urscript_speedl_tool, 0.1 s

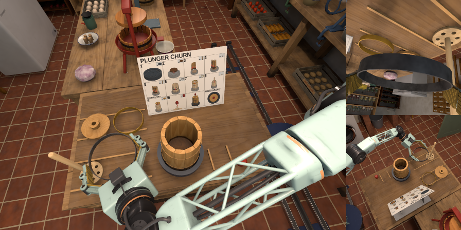R -232 565 180, -54 49 68, -78 0 -62, 167. Camera 1593, -2 86 51, 100 2 0

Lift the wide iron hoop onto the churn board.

speedl(in_tool([0.187, 0.000, 0.107, 0.00, 0.00, 0.00]), a=5)
rq_move(27)
